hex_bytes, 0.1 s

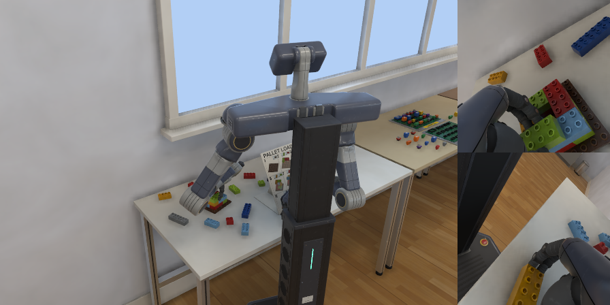R 280 1116 1532, 0 100 0, -74 0 -67, 57, tips 15 11 125, 24 83 125, 7 84 125, -10 42 56, -22 42 51. L -73 1075 1639, 0 100 1, 79 1 -61, 25, tips 15 -26 124, 24 -66 125, 7 -66 124, -10 -43 56, -22 -42 51. Base. Camera 1917, 0 46 89, 100 1 0

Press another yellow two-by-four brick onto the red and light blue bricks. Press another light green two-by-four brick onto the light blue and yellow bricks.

7FB7FD7F08008008008E98008008008008008008008008008008008008008008008027FA7B7800800800E1D7E68CB84E81079C8228097A0825800800800800800800800800800
